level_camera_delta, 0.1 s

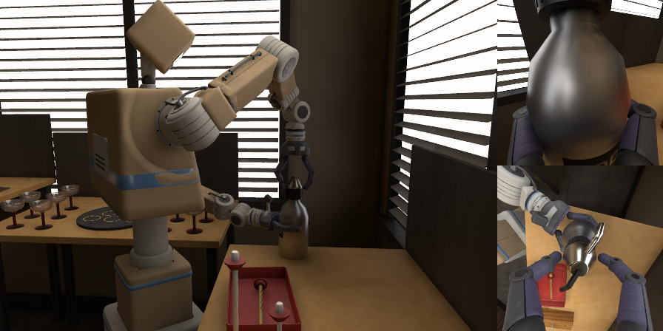R 145 270 1178, -1 100 0, 100 1 8, 57, tips 0 -37 146, 0 36 146. L 172 397 1162, 86 -1 -51, -51 0 -86, 65, tips 0 44 145, 0 -37 144. Base. Camera 1286, 0 17 99, 100 1 0

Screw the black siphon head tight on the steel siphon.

R500512501501491500501t500500500i500500500 L500500500500500500485t500460490i500556475 B500500500
